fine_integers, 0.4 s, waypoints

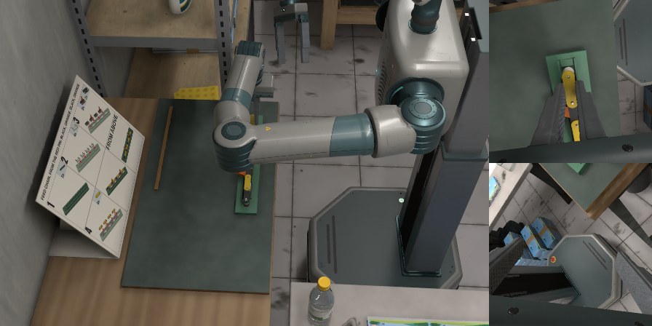R 359 -247 105, -8 68 -73, 51 -60 -61, 128. L 480 -38 58, 0 0 -100, -100 4 0, 15. Base. Camera 399 1239 1496, 5 -61 -79, -100 -5 -3
35949,-24682,10456,-22992,-6726,-1604,12800,47992,-3768,5782,21812,-22595,-45,1495,0,0,0

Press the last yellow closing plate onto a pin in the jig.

35923,-24690,10481,-23000,-6728,-1607,12800,47966,-3797,6131,21818,-22609,-50,0,-7,-12,-3
